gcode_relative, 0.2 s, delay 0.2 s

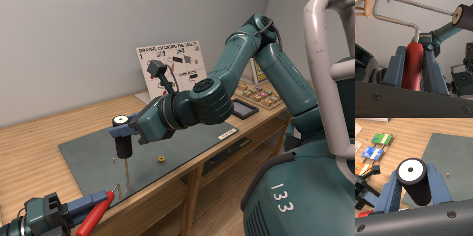R 439 56 1047, 84 22 -50, 25 -97 0, 34. L 418 147 904, -41 -91 2, 3 1 100, 24. Base. Camera 160 284 1301, 44 -72 -54, -82 -56 7

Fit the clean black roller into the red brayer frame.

T1 G91 G1 X0.7 Y0.2 Z-3.4 A0.0 B0.0 C0.0 S24.1
T2 G91 G1 X0.0 Y0.0 Z0.0 A0.0 B0.0 C0.0 S8.7
